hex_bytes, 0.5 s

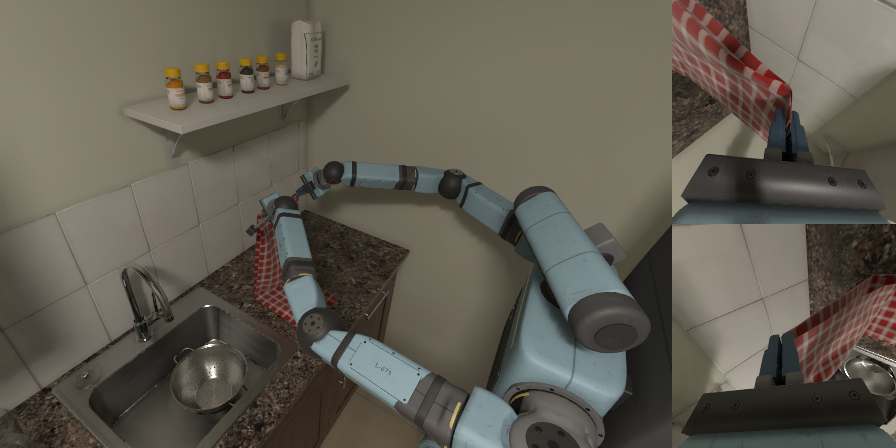R -90 614 1154, -65 64 41, 54 77 -34, 3. L -187 614 1006, -41 51 76, -47 -83 30, 3. Camera 1921, 3 54 84, 100 -6 0

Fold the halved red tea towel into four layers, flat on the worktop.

7DC78F97F8ED7B87C9FEC88D8188E46CA853873FFF
